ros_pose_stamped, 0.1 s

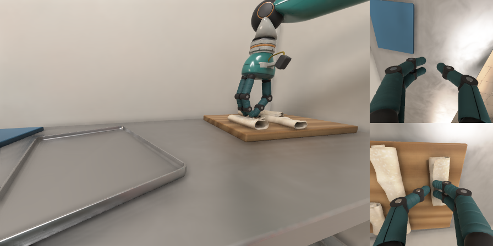R 507 -329 906, 0 7 -100, 2 100 7, 4, tips 0 -11 145, 12 10 146, -12 10 147. L 442 367 982, 17 1 -99, -98 -6 -17, 21, tips 0 20 145, 12 -19 147, -12 -19 146. Base. Head -18 12. Camera 184 -29 958, 93 -30 -21, -31 -95 0
right_pose: {position: {x: 0.5068, y: -0.3290, z: 0.9056}, orientation: {x: 0.011, y: 0.999, z: 0.037, w: 0.001}}
right_gripper: {position: 0.0045}
right_thumb: {thumb_x: 0.0000, thumb_y: -0.0113, thumb_z: 0.1453}
right_index: {index_x: 0.0115, index_y: 0.0101, index_z: 0.1464}
right_middle: {middle_x: -0.0115, middle_y: 0.0103, middle_z: 0.1466}
left_pose: {position: {x: 0.4419, y: 0.3672, z: 0.9823}, orientation: {x: -0.727, y: 0.681, z: -0.059, w: 0.063}}
left_gripper: {position: 0.0212}
left_thumb: {thumb_x: 0.0000, thumb_y: 0.0196, thumb_z: 0.1452}
left_index: {index_x: 0.0115, index_y: -0.0188, index_z: 0.1465}
left_middle: {middle_x: -0.0115, middle_y: -0.0186, middle_z: 0.1463}
base: {forward: 0.0000, left: 0.0000, turn_left: 0.000}
head: {pan: -0.313, tilt: 0.209}

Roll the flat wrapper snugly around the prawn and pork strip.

right_pose: {position: {x: 0.5074, y: -0.3271, z: 0.9066}, orientation: {x: 0.011, y: 0.999, z: 0.037, w: 0.001}}
right_gripper: {position: 0.0046}
right_thumb: {thumb_x: 0.0000, thumb_y: -0.0113, thumb_z: 0.1454}
right_index: {index_x: 0.0115, index_y: 0.0103, index_z: 0.1464}
right_middle: {middle_x: -0.0115, middle_y: 0.0104, middle_z: 0.1465}
left_gripper: {position: 0.0213}
left_thumb: {thumb_x: 0.0000, thumb_y: 0.0196, thumb_z: 0.1453}
left_index: {index_x: 0.0115, index_y: -0.0191, index_z: 0.1468}
base: {forward: 0.0001, left: -0.0001, turn_left: 0.000}
